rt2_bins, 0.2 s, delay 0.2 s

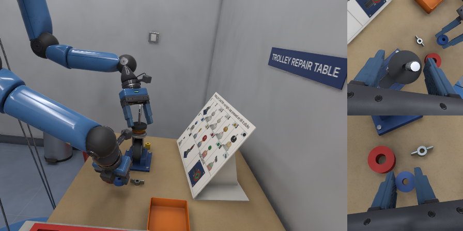R 447 -184 51, 24 53 -82, 91 -42 0, 33. L 515 -33 181, 24 -51 -82, -90 -43 0, 69. Base. Camera 420 -837 499, 24 91 -33, 97 -22 12

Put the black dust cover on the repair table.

0 128 128 123 128 128 128 129 128 127 128 128 128 128 134 128 128 128
